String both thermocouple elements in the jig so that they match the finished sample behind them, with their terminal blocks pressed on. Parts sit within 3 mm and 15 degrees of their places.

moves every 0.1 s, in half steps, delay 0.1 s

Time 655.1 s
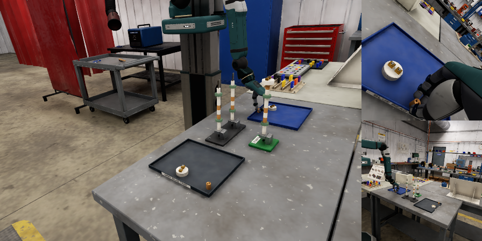C525 R587613517500600500564500423009t515533625i521559625m504556625e554474552

Rm500495500
Rt500506499i500498499m500500499
Ri500495499m500501499
Ri500496499
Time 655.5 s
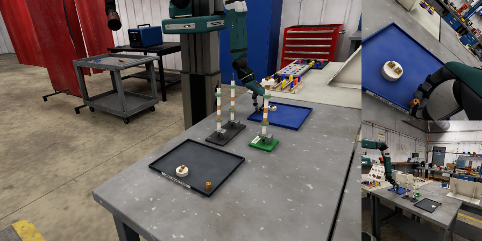C525 R587613517500600500564500423007t515533624i521559625m504553625e554474552

hold
Rt501504499
hold
R500498500
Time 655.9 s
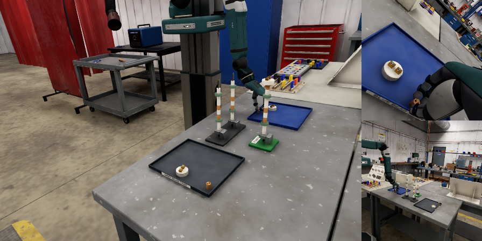C525 R587613517500600500564500423007t515534625i521558625m504554625e554474552

R500486500
R500472500
R499458501
R499448501
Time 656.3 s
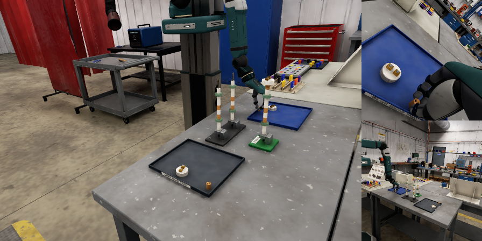C525 R587609517500600500564500423007t515534624i521558625m504554625e553469552

R500440500
R500436500
R500434500
R499432501
